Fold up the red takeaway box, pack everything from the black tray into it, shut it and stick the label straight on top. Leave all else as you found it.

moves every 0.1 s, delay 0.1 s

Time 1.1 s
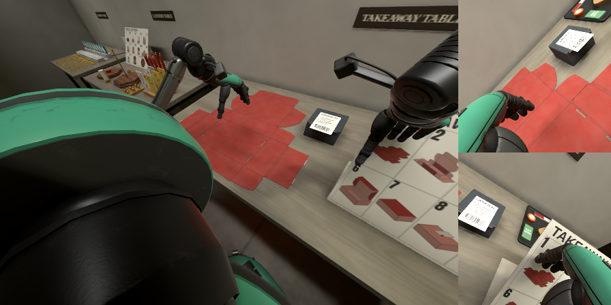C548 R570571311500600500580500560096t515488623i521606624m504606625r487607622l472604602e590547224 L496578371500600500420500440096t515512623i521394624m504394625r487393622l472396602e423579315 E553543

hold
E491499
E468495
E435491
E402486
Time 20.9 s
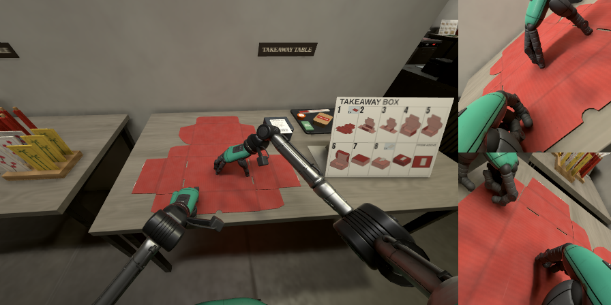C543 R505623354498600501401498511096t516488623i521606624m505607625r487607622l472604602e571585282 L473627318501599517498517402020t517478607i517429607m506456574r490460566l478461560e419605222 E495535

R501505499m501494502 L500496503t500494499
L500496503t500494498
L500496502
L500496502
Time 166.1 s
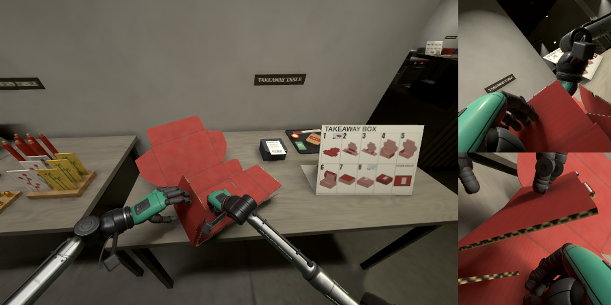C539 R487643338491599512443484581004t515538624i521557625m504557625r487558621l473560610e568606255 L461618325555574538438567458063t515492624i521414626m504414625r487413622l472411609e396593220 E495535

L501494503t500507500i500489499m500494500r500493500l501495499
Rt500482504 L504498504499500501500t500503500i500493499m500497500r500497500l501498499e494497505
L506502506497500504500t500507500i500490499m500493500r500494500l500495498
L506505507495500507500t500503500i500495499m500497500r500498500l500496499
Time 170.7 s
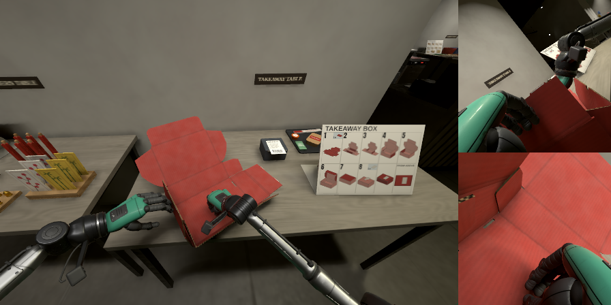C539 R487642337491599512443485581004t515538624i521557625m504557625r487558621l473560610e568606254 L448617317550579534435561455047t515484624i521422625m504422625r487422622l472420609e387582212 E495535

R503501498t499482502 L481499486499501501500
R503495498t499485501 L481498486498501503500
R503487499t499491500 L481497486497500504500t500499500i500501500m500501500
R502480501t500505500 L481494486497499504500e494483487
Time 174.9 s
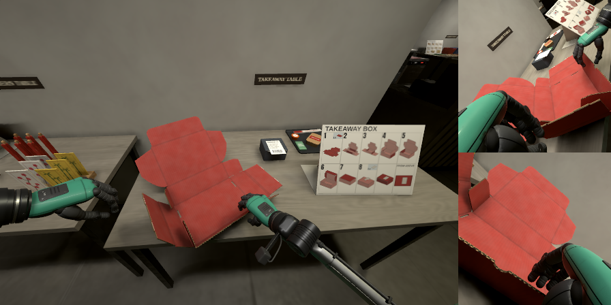C539 R515632328476591535449458575031t515523624i521569625m504570625r487572622l472571609e596597230 L425593308519596519433528431005t515463624i521443625m504443625r487442622l473441609e377559203 E495535

Rm500499500r500496500
R500500500t501512498i500493499m500498499
Rt500503500i500496500m500496500r500497500l500496500
Rt500503500i500495500m500495500r500495500l500495500
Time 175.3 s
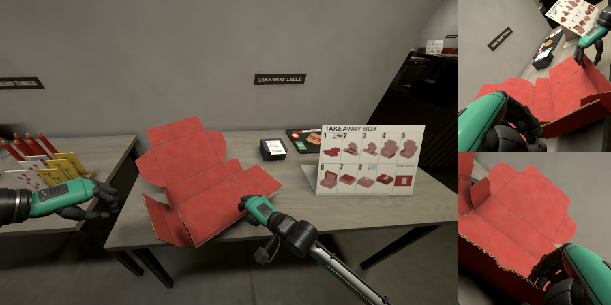C539 R515633328476591535449458575019t516530623i521563625m504566625r487567622l473569609e595597230 L425593308519596519433528431005t515463624i521443625m504443625r487442622l473441609e377559203 E495535

Rt499501501i500496500m500496500r500495500l500494500
Ri500495500m500495500r500495500l500494500
Rt500504500i500495500m500495500r500495500l500494500
Rt500505500i500496500m500495500r500495500l500494500
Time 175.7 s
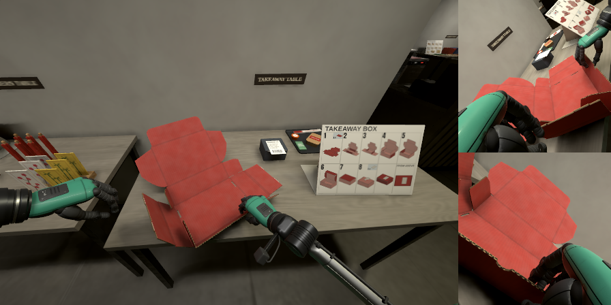C539 R515633328476591535449458575014t515531624i521559625m504561625r487562622l473562610e595597230 L425593308519596519433528431005t515463624i521443625m504443625r487442622l473441609e377559203 E495535

Rt500505500i500495500m500495500r500495500l500494500
Rt500504500i500495500m500495500r500495500l500494500
Rt500505500i500499500m500495500r500495500l500495500
Rt500505500i500501500m500495500r500495500
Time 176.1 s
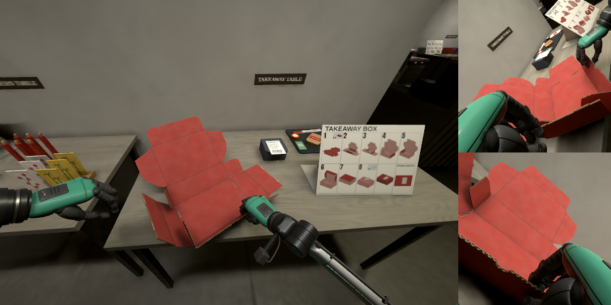C539 R515633328476591535449458575003t515536624i521554626m504555626r487555622l472555610e595597230 L425593308519596519433528431005t515463624i521443625m504443625r487442622l473441609e377559203 E495535

Rt500505500
Rt500506498i500496499m500498499r500498499l500497500
Rt502519492i499488496m501495496r501496498
Rt504530485i499482493m501491495r501495498
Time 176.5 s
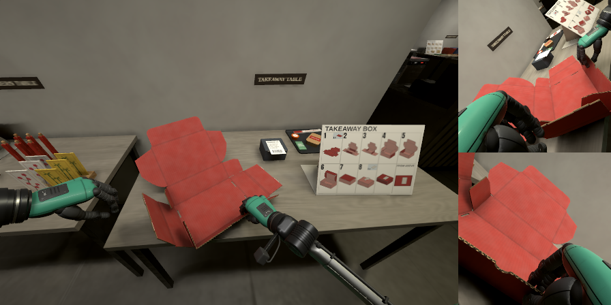C539 R515633328476591535449458575000t515539624i521553625m504553626r487553622l472551610e595597231 L425593308519596519433528431005t515463624i521443625m504443625r487442622l473441609e377559203 E495535

Rt504533482i499483492m501490494r501495498l501497499
Ri497483492m500490495
R499498500499501499500r501495498
R497497500497502498500
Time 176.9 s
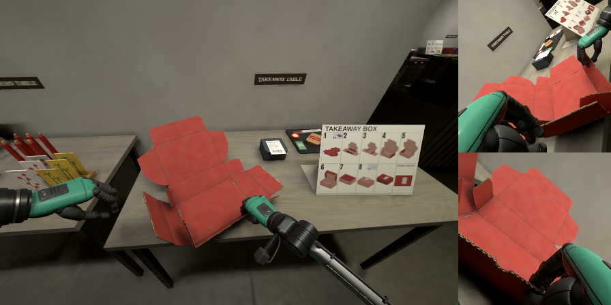C539 R515633328477591535449458575000t515540624i521552625m504552625r487552622l472550609e596597231 L425593308519596519433528431005t515463624i521443625m504443625r487442622l473441609e377559203 E495535

R495497498496503498500t504533483
R493497495496504498500
R490498491497506498500
R488499490498507499500
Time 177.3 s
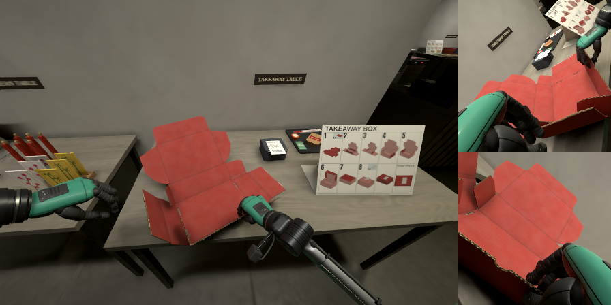C539 R512632326482593531453464580000t517539624i524551625m503551625r488551621l473549609e589601229 L425593308519596519433528431005t515463624i521443625m504443625r487442622l473441609e377559203 E495535

R489499489498507499500
R489499489497507499500i495483491
R489498490497507499500
R488499490498507499500
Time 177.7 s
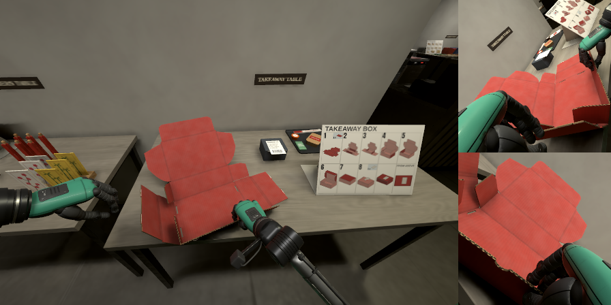C539 R508632322486595529460468586000t516540624i523552625m503551625r488551621l473549609e582604225 L425593308519596519433528431005t515463624i521443625m504443625r487442622l473441609e377559203 E495535

R488498491498507499500
R488498491497507499500
R488499490497507499500
R488500490498507499500e481503493
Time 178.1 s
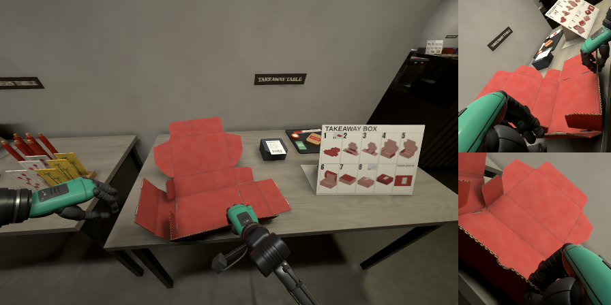C539 R502631317491596526470472591000t516540624i521553625m503551625r488550621l473549609e569607219 L425593308519596519433528431005t515463624i521443625m504443625r487442622l473441609e377559203 E495535

R487500490498507499500e488502499
R488499490497507499500e492502504
R488499491497507500500e494502507
R488500492498507500500e494503508
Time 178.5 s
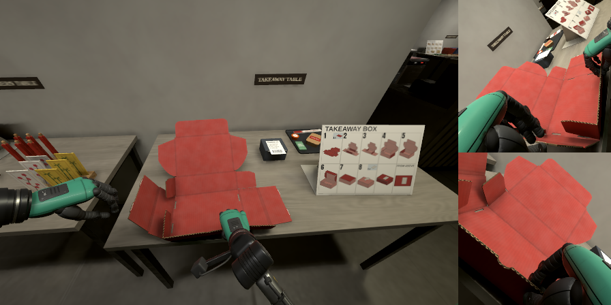C539 R497631313494597524479475595000t516540624i521553625m503551625r488550621l473549609e565608220 L425593308519596519433528431005t515463624i521443625m504443625r487442622l473441609e377559203 E495535

R488500492498507499500e494503509
R488500491498507499500e494503510
R488500491499507500500e494502510
R488500492499507500500t502532483i498481491r500498499e492502510
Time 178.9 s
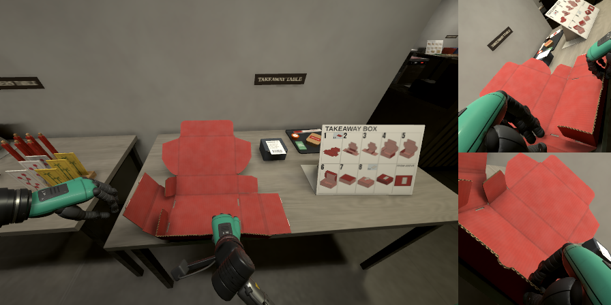C539 R492631309498597522489477597000t516540624i521553625m503551625r488550621l473549609e562609224 L425593308519596519433528431005t515463624i521443625m504443625r487442622l473441609e377559203 E495535

R488499492498507500500e489502508
R490500494497505500500e490502507
R495502498496502500500e494501509
R499502502495501500500e497501512
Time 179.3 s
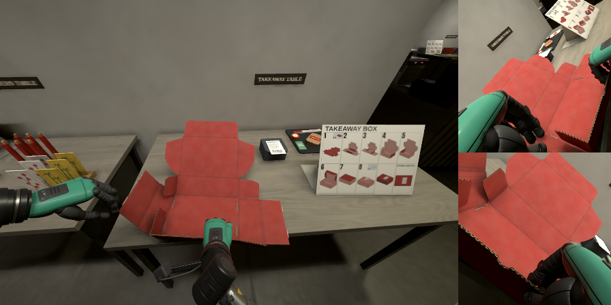C539 R488631307499598520497480598000t516540624i523553625m503551625r488550621l473549609e559610226 L425593308519596519433528431005t515463624i521443625m504443625r487442622l473441609e377559203 E495535

R500502504493500500500e498501514
R500502506492500499500e496501516
R500503507492500499500e495500517
R500503508491500499500e495500517
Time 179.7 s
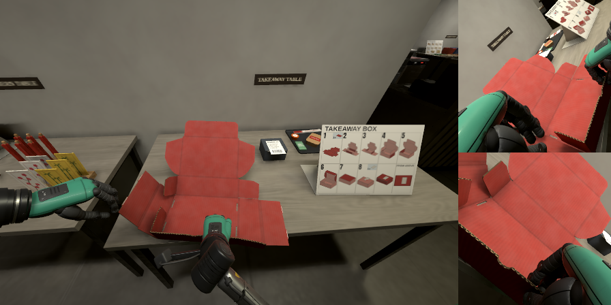C539 R488632309500600509497491600000t516540624i523552625m503551625r488550621l473549609e557610234 L425593308519596520433528431005t515463624i521443625m504443625r487442622l473441609e377559203 E495535

R501503508490500500500e495500517
R501504507491499500500e496500516
R500504505493499499500i497480490m501492496e499499514
R500504503495500499500
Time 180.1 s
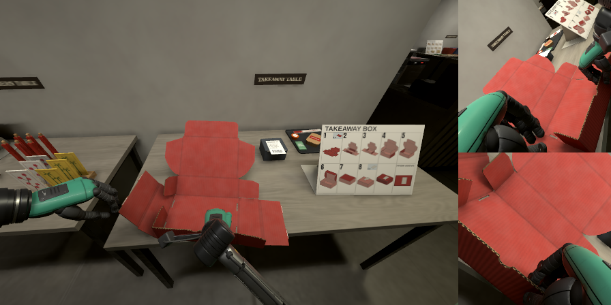C539 R488631311500600498497502600000t516540624i523552625m503551625r488550621l473549609e555610240 L425593308519596520433528431005t515463624i521443625m504443625r487442622l473441609e377559203 E495535

hold
hold
hold
hold
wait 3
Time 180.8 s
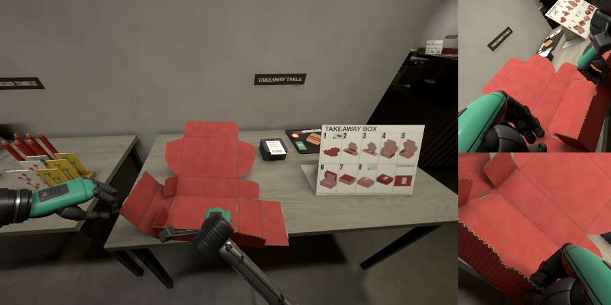C539 R488632311500600495497505600000t515540624i520552625m503551625r487551621l472548609e555610242 L425593308520596520433528431005t515463624i521443625m504443625r487442622l473441609e377559203 E495535

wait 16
Rt502532483l499499500
hold
hold
hold
Rr500499500l501499499
hold
hold
hold
Rm502492497r500497499l501499500
hold
hold
Rt501532484m500493497l502499499
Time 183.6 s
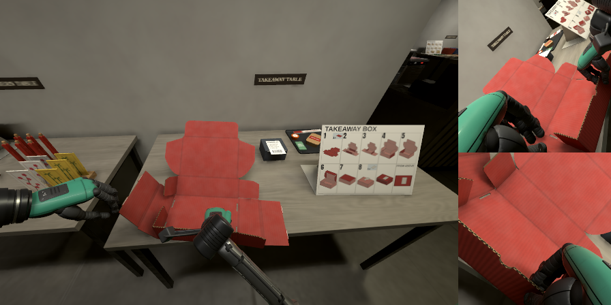C539 R488632311500600495497505600000t515540624i520552625m505551625r487550622l472548609e555610242 L425593308519596520433528431005t515463624i521443625m504443625r487442622l473441609e377559203 E495535

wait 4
Rm501493496l500499500
hold
hold
hold
R501503500t501520492i500488495m500496498r501498500e506500505
R501502500t500504499i500498499m500499500r500499500l501500500
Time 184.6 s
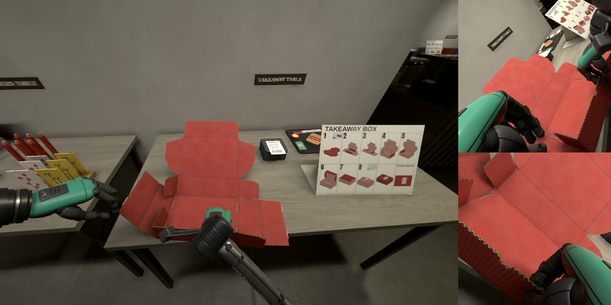C539 R488631311500600495497505600000t515540624i520553625m504552625r487550622l472548609e555610243 L425593308519596520433528431005t515463624i521443625m504443625r487442622l473441609e377559203 E495535

Rt500499500i500501500m500501500r500501500l500501500e505499505
R501502500t500499500i500502500m500502500r500502499l499502500
Rt500499500i500502500m500502500r500503500l499503500
Rt500498500i500503500m500503500r500503500l500503500
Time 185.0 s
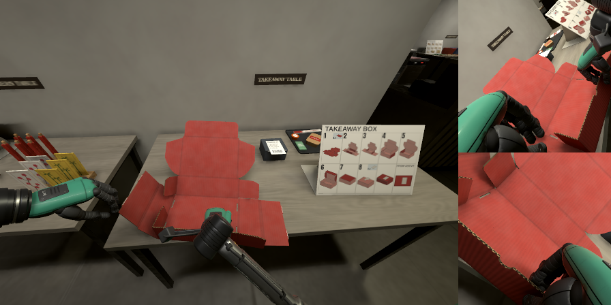C539 R488632311500600495497505600002t515537625i520555625m504553625r487552621l472550609e557610244 L425593308520596520433528431005t515463624i521443625m504443625r487442622l473441609e377559203 E495535

Rt500493500i500507500m500509500r500509500l500509500
Rt500486499i500512500m500514500r500514500l500517501
Rt500481499i501516500m500514500r500517500l500521501
Rt500482500i501518500m500515500r501518500l499518501
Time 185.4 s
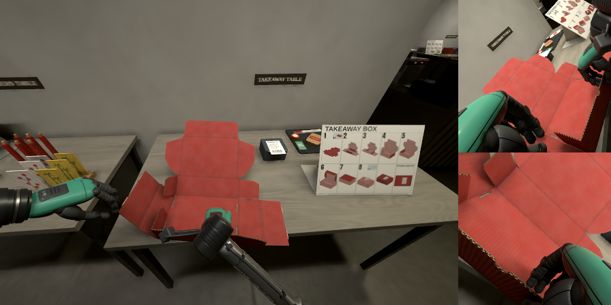C539 R488632311500600495497505600021t515528624i520563625m504564625r487563621l472562609e557610244 L425593308519596519433528431005t515463624i521443625m504443625r487442622l473441609e377559203 E495535

Rt500489500m500513500r501514500l500515500
Rl501510499
Rt500499500r500504500
Ri500501500
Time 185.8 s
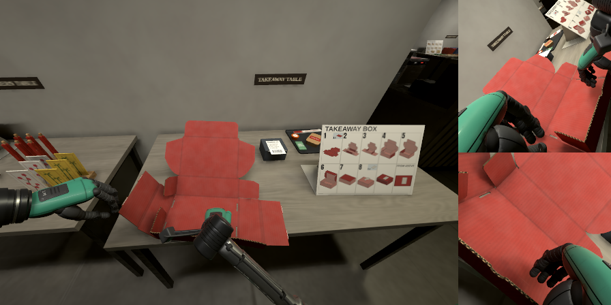C539 R488632311500600495497505600050t515514624i521579625m504579625r488579622l472581609e557610244 L425593308519596519433528431005t515463624i521443625m504443625r487442622l473441609e377559203 E495535

Le502506499
Le506516499
Le510525500
Le512530502
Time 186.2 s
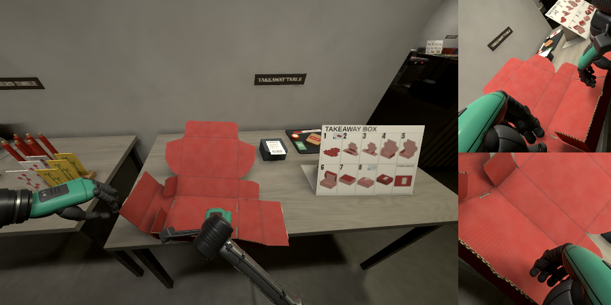C539 R488632311500600495497505600050t515514624i521579625m504579625r488580622l473582609e557610244 L425594308520596520433528431005t515463624i521443625m504443625r487442622l473441609e380565203 E495535

R500500500 Le515532503
Le517533505
L500499500e519532506
Le519529507
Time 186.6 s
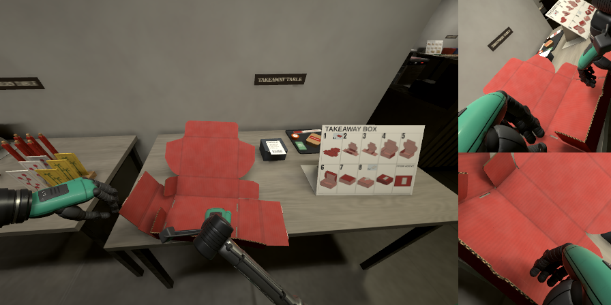C539 R488632311500600495497505600050t515514624i521579625m504579625r488580622l473582609e557609244 L425593308520596520433528431005t515463624i521443625m504443625r487442622l473441609e385576204 E495535

hold
hold
R500494499m500501500r500501500
R500486499t500499500i500502500m500502500r500502500l500502500
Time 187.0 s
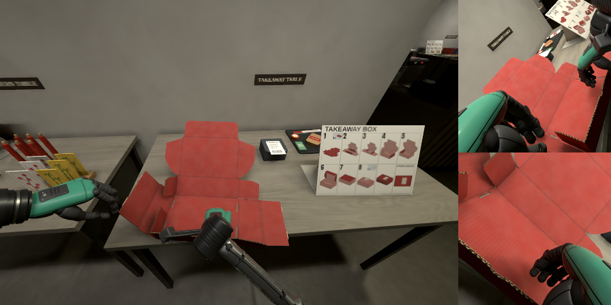C539 R488632311500600495497505600050t515514624i521579625m504579625r488580622l473582609e557610244 L425593308519596520433528431005t515463624i521443625m504443625r487442622l473441609e390583206 E495535

R500479499
R501476498t500498500i500503500m500502500r500502500l500503500
R503475499500498500500t500498500m500502500r500502500
R508477502500496500500t500497500i500502500m500502500r500502500l500502500 L501500501500499500500
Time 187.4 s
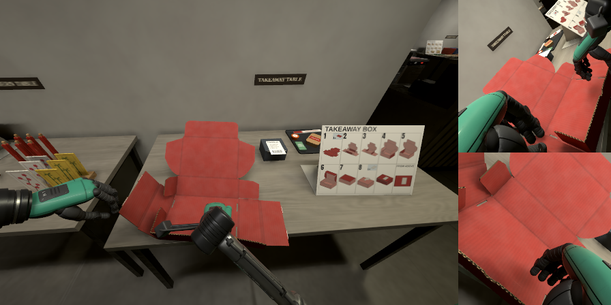C539 R488623310500600495497505600054t515513624i521582625m504582625r488582622l472585609e555609246 L425593308520596519433528431005t515463624i521443625m504443625r487442622l473441609e390583206 E495535

R518483508501492500500t500496500i500504500m500504500r500504500l500503500e518498511 L507501504
R529488513501487500500t500498500i500502500m500502500r500502500l500502500e537495516 L513502509499498501500
R534490516501485501500t500495500i500505500m500505500r500505500l501502500 L520504515498497502500
R535489516501485501500t500498500i500502500m500502500r500502500l500501500e539492506 L525505519498496502500
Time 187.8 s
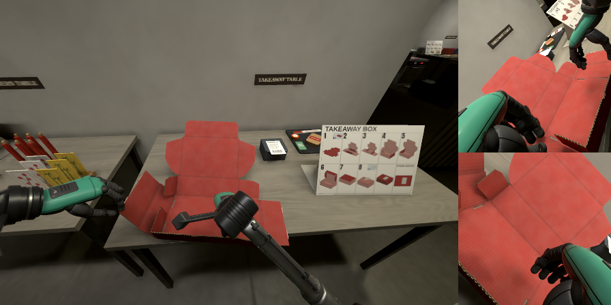C539 R499615315500600497479503598061t515509624i521585625m504585625r488586622l472588609e566607252 L430594311518597518434525429005t515463624i521443625m504443625r487442622l473441609e387581210 E495535

R534489516502485501500t500493500i500506500m500507500r500507500l501503499 L526505520498496502500e490495527
R533490516502485500500t500498500i500502500m500502500r500502500l500500501 L526505519498496502500
R533491516501485500500t500493500i500506500m500506500r500506500l500504499 L526506520498496502500
R533493516501485501500t500498500i500502500m500502500r500502500l500501500 L527508520498496502500
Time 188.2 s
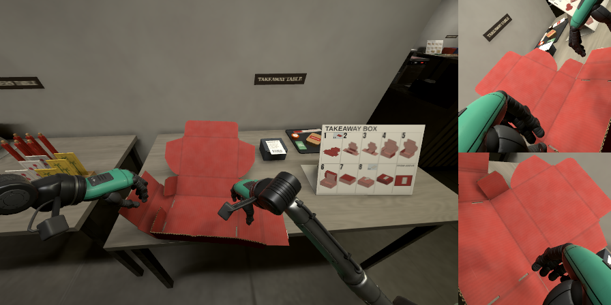C539 R514610322501600499457501590071t515504624i521590625m504590625r488591622l473590609e581602253 L441597320513598515438520424005t515464624i521443625m504443625r487442622l473441609e383579223 E495535

R532500517501484501500t500493500i500506500m500506500r500506500l500507497 L527511518499496501500
R530507517500484500500t500498500i500502500m500502500r500502500l500504498 L527514515499496501500
R528509517500484500500t500494500i500505500m500505500r500505500l499507497 L526517513499496501500
R527509517500484500500t500498500m500503500r500503500l500502499 L525517511499495500500
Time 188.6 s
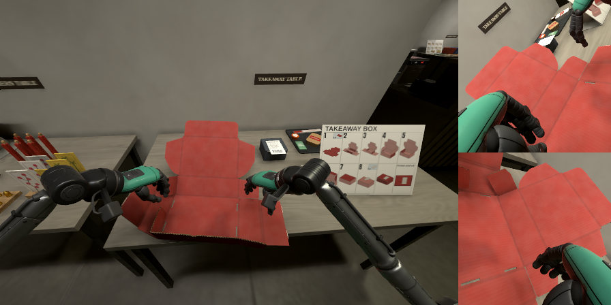C539 R526612328500600500439500579081t515499624i521595625m504595625r487595622l473595606e590598252 L451602326510599513442517421005t515464624i521443625m504443625r487442622l473441609e386583232 E495535

R526508517500484501500t500495500i500505500m500505500r500505500l500503499 L525517511499495500500
R526508518500484501500t500498500r500503500l500502499 L525517513499496501500
R527509518500484500500t500496500i500503500m500504500r500504500l500503498 L524518513499496501500
R527510517500484500500i500502500l500502499 L521520511499497501500
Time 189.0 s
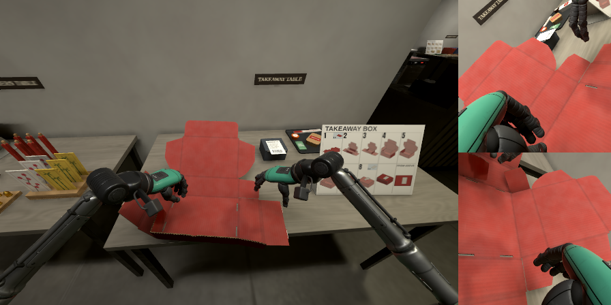C539 R537615336500600500421500561091t515494624i521600625m504600625r487600622l472599605e597593254 L462610331509599512447514417005t515464624i521443625m504443625r487442622l473441609e395590240 E495535

R527510517500484500500t500497500i500503500m500504500r500503500l499504498 L513525506500498501500
R527509518501484500500t500498500r500502500 L504530502
R527509518501484500500t500497499i500502499m500503500r500503500l500504498 L500533500
R526509518500485500500i500502499m500503500r500503500 L499533500
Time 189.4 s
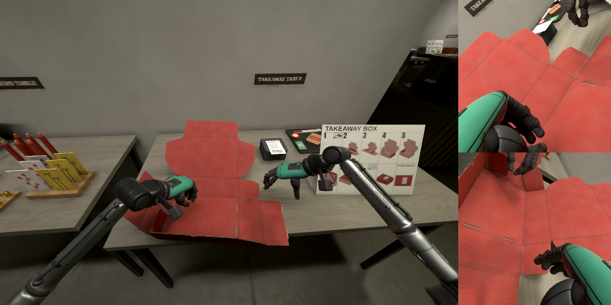C539 R551620345499600500407499538096t515491624i521602625m504604626r487604622l472602604e599588261 L467624333507599511449513415005t515464624i521443625m504443625r487442622l473441609e402595241 E495535

R521507514500488500500t500497499i500504499r500503500 L499532500
R515505510500491499500 L499532500
R508503505 L500527500
L500521499
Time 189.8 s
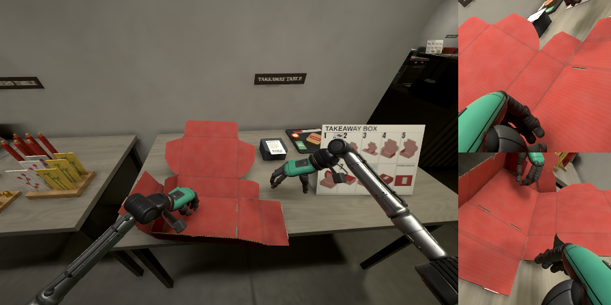C539 R558623349500600500403500525096t515488623i521606624m504606626r487607622l472604602e598586266 L466637333507599511449513415005t515464624i521443625m504443625r487442622l473441609e404597237 E495535

L499514499
L499510499
L500508499
L500507499
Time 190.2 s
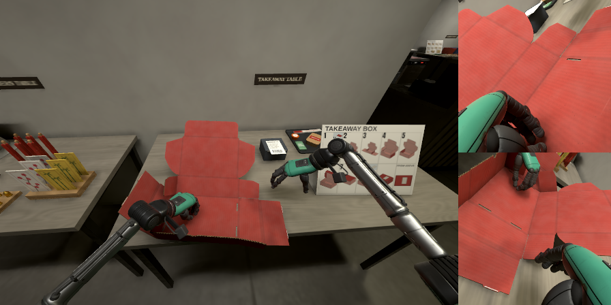C539 R558623349500600500403500525096t515488623i521606624m504606626r487607622l472604602e598586266 L466643333507599512449514415005t515463624i521443625m504443625r487442622l473441609e404598236 E495535

L500507499
L500510500
L500511500
L500512500
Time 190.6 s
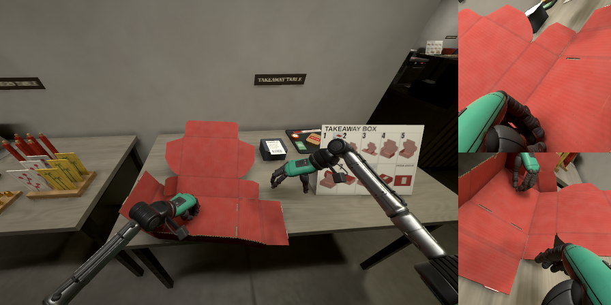C539 R558623350500600500403500525096t515488623i521606624m504606626r487607622l472604602e598586267 L466643334507599512449514415004t515463624i521443625m504443625r487442622l473441609e404598237 E495535

L500513500
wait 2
Lt500502501
hold
R500501504
hold
Lt501503501
hold
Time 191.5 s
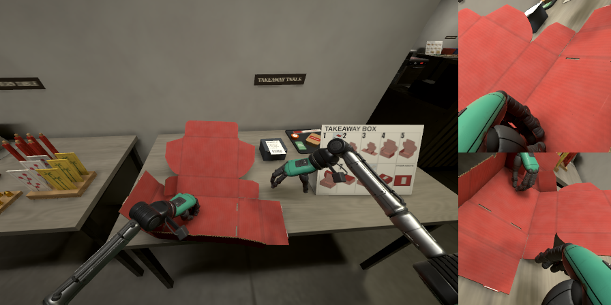C539 R558623350500600500403500525096t515488623i521606624m504606626r487607622l472604602e598586268 L466643334507599512449514415004t515462624i521443625m504443625r487442622l473441609e404598237 E495535

hold
hold
Lt501503502
R500501503
hold
hold
hold
Lt501504501
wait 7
Lt501504500
hold
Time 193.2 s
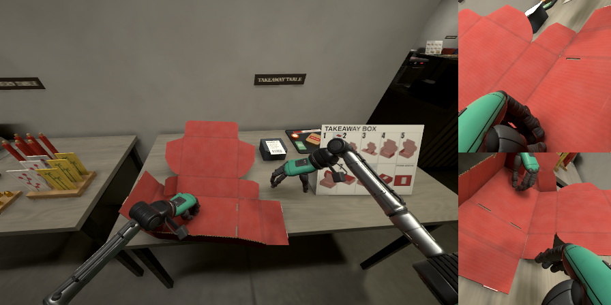C539 R558623350500600500403500525096t515488623i521606624m504606626r487607622l472604602e598586268 L466643334507599512449514415005t515463624i521443625m504443625r487442622l473441609e404598237 E495535

hold
Rt503501501i500501500 Lt501504501
Rt526516503i501508496m500506499r500501499 Lt501504502
Rt553547494i503523487m500517496r499511496l498503498
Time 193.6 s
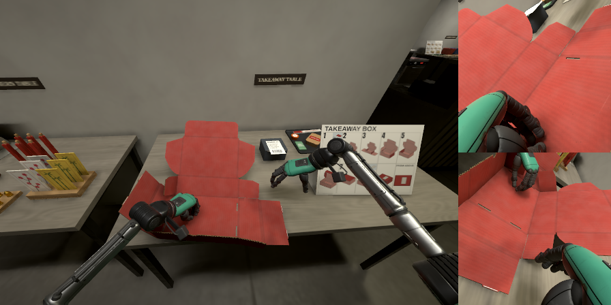C539 R558623350500600500403500525096t517488623i521607624m504606626r487607622l472604602e598586268 L466643334507599512449514415005t515463623i521443625m504443625r487442622l473441609e404598237 E495535

Rt557575474i505533478m500533488r498521490l495508495
Rt528589456i504529478m501537481r496530482l491514488
Rt491575457m501525485l490516485
Rt478545472m500511491l493510490
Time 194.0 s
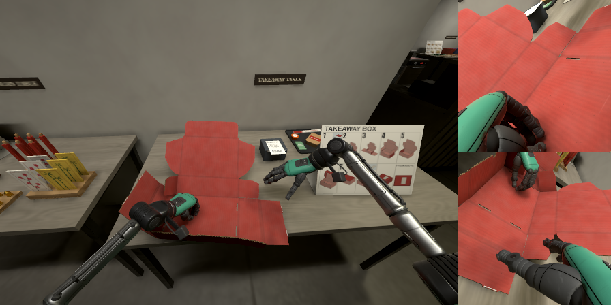C539 R558623350500600500403500525043t575585585i526638604m504647608r484637606l465615594e598586268 L466643334507599512449514415005t515463624i521443625m504443625r487442622l473441609e404598237 E495535

Rt483518489i501504495m500506494r499508492 Lt501505502
Rt491505498r499506494l498503496
R501503503t496502500i501505494l499503496
R503507506
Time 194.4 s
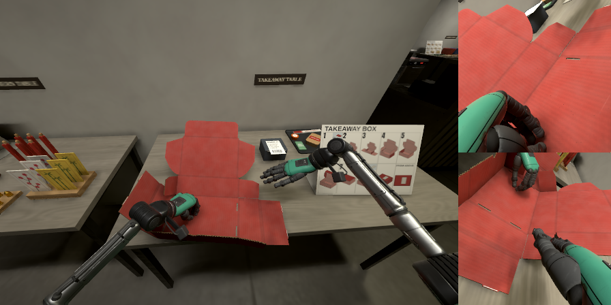C539 R558623350500600500403500525028t557603574i526639602m504653603r483645598l461619590e598586268 L466643334507599512449514415005t515463624i521443625m504443625r487442622l473441609e404598237 E495535

R506512510
R509518514500500500500m500500499l499504495
R511522517t501500500
R512521517
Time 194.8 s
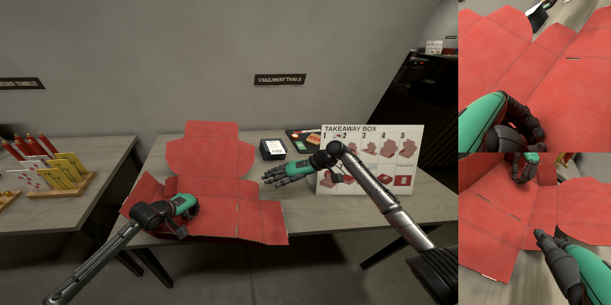C539 R562630355500600500403500525028t556604575i526640601m504653602r482645597l461620589e595586271 L466643334507599512449514415005t515463624i521443625m504443625r487442622l473441609e404598237 E495535

R511521515
R508520514501500500500t497501500
R504519514
R496518513500499500500
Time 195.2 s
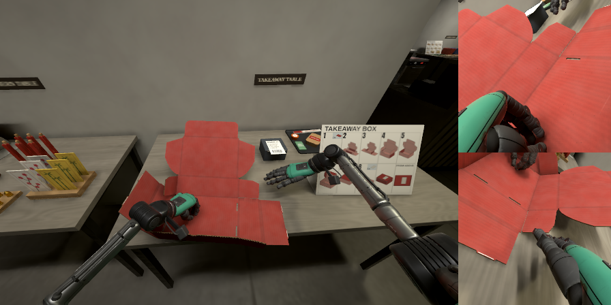C539 R565638361499600501403499525027t555604575i526640601m504653602r482645597l461620588e591585276 L466643334507599512449514415005t515463624i521443625m504443625r487442622l473441609e404598237 E495535

R490518511t499500500
R487516510501499499500t502500500
R485513508501499499500
R483509506500499500500
